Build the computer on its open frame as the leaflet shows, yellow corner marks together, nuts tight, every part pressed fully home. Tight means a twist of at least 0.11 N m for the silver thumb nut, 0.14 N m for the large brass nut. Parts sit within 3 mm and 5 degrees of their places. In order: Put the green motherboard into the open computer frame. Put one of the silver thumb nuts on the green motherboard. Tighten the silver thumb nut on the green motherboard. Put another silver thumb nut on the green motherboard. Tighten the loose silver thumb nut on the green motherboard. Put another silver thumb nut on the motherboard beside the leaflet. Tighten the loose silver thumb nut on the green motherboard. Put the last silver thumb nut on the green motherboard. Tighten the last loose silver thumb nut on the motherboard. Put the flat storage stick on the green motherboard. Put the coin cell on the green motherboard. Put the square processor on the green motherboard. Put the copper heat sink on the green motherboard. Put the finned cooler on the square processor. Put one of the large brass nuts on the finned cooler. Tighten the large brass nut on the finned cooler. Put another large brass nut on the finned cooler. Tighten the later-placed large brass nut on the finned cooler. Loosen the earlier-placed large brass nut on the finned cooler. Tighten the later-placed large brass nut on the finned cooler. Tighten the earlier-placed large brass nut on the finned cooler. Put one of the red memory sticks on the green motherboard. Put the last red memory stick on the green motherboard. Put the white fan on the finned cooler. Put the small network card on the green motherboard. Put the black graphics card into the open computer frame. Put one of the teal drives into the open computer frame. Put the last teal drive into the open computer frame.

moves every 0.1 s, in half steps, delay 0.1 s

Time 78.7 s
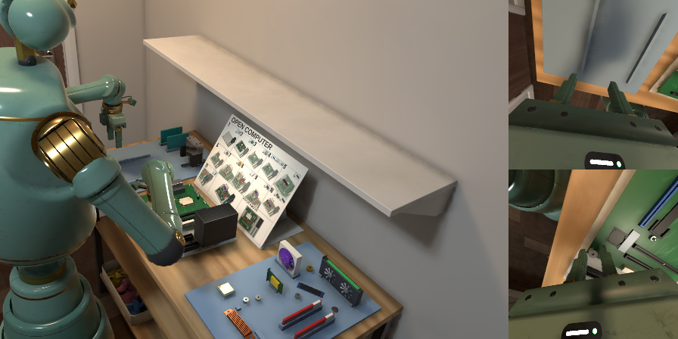C532 R453732520504600499511500599024e469681449 L397711608501600500564500423058e327668591

R497498499500396500500
R500498500500396500500
R500498500498396501500e514488503
R500498500498394501500
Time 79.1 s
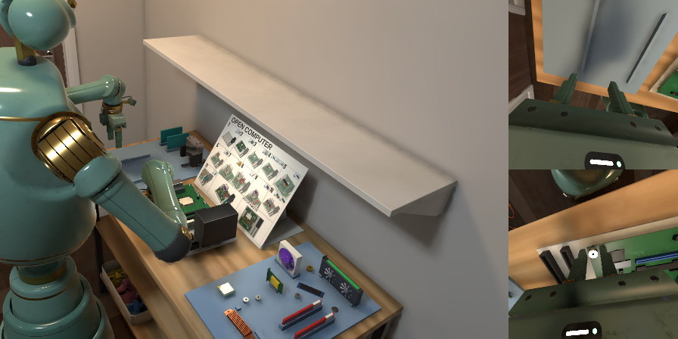C532 R452731520504600502436501577024e472678449 L397711608501600500564500424058e327668591

R499500498500394500500
R500500500500396500500
R500498500500396500500e510492503
R500498500500394500500
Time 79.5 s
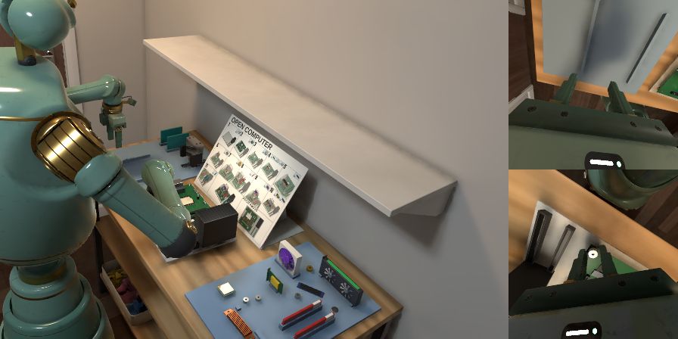C532 R451731519502600504400501507024e476675450 L397711608501600500564500424058e327668591

R499498498500398500500
R499500498498418501500
R500500500498442501500
R500500500500468500500
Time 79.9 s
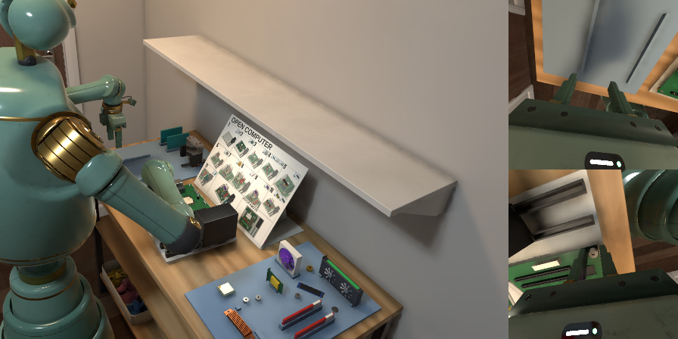C532 R451731518499600503418501443024e478673451 L397711608501600500564500423058e327668591

R500498500
hold
R500500500500500500476
R500500500
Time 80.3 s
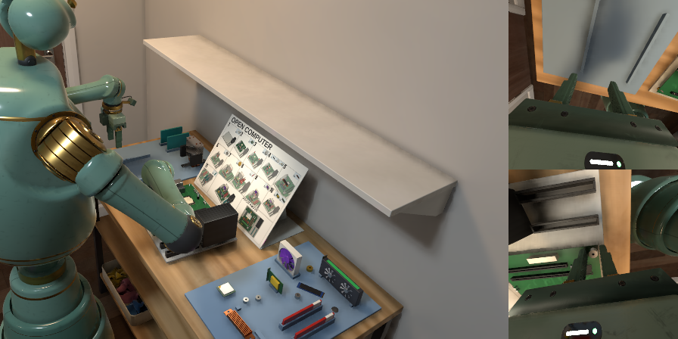C532 R451731518499600503424501435024e478673451 L397711608501600500564500424058e327668591

hold
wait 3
R499498498500504500500
R500498500500522500500
R500498500500546500500
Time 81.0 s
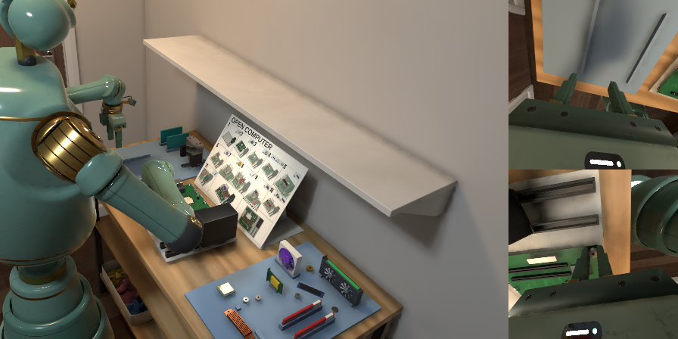C532 R451731518499600503423501436015e478673451 L397711608501600500564500424058e327668591

R500498500502574499500e489512494
R500498500502594499500
R499498498502602499500
R499498498502606499500
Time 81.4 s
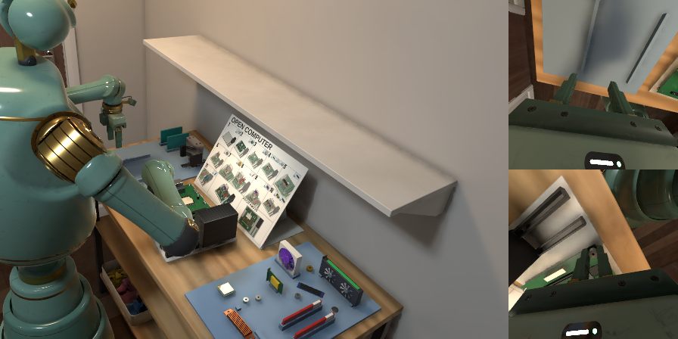C532 R451731519501600504401501483015e477675451 L397711608501600500564500424058e327668591

R500498500500606500500e484514493
R500500500500604500500
R500500500502604499500
R499500498502606499500
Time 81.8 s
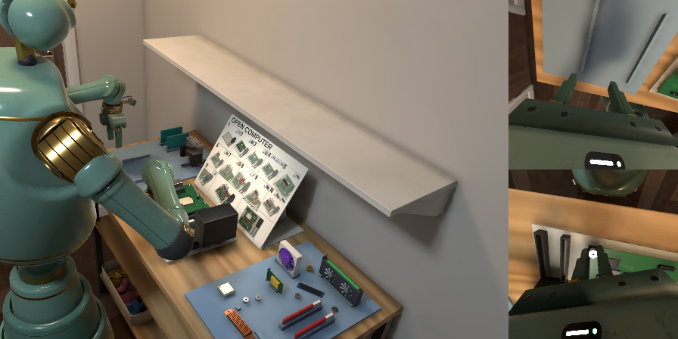C532 R451731520503600503419501559015e473677450 L397711608501600500564500423058e327668591

R502500499502606499500e483514494
R502498499500604500500
R500498500502606499500
R500498500502606499500e479516496
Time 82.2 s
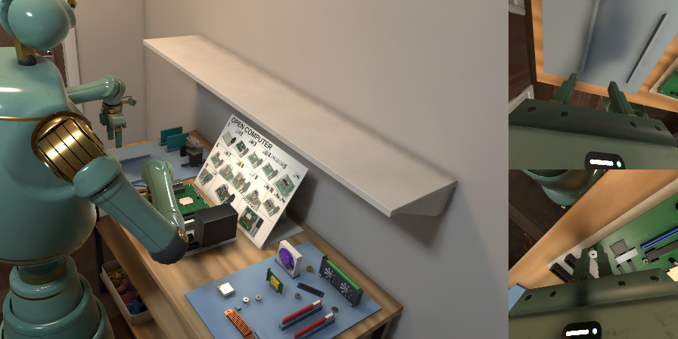C532 R452731520505600500486501599015e470680449 L397711608501600500564500424058e327668591

R500500500503606501500
R500500500503604501500
R502500499500604500500
R502500499500604500500e473516498
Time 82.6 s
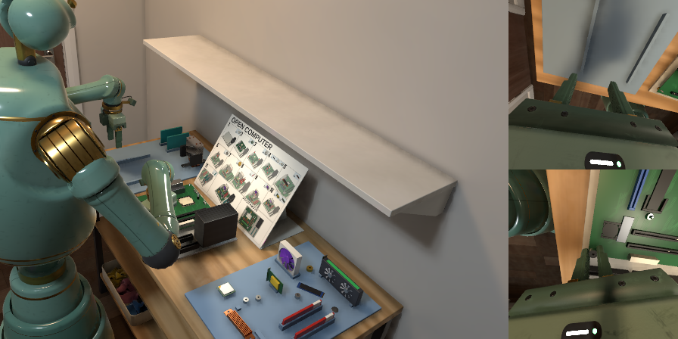C532 R453731519503600498562499578015e466683448 L397711608501600500564500423058e327668591

R501500497502604499500
R501500497502606499500
R499500498500606500500
R499500498500604500500
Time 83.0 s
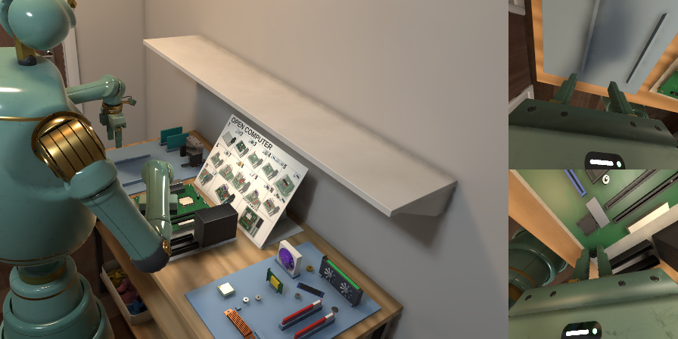C532 R453731519501600497600499510015e460687447 L397711609501600500564500424058e327668591

R499500498500604500500e458518502
R500500500502606499500
R500500500502606499500
R499500498502604499500
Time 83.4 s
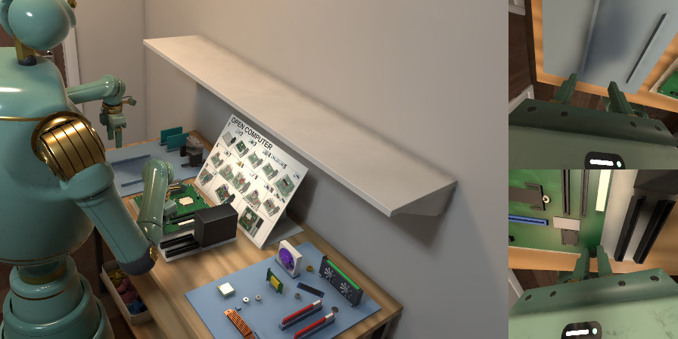C532 R453731518499600497576499435015e451690448 L397711608501600500564500423058e327668591

R499500498503604501500
R499500498503604501500
R500500500500606500500
R502500499500602500500
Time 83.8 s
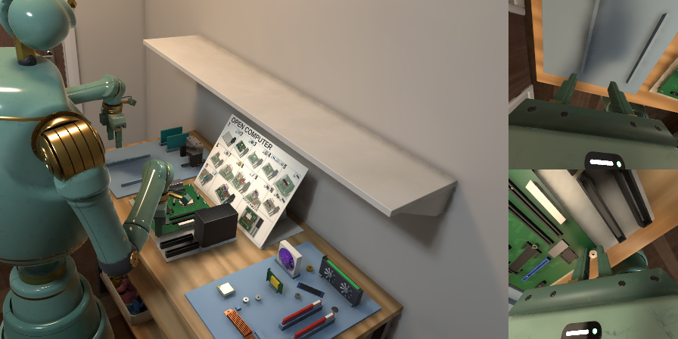C532 R452732518497600501507501400015e439694449 L397711608501600500564500424058e327668591

R502500499500582500500
R501500497500558500500
R499500498500532500500
hold
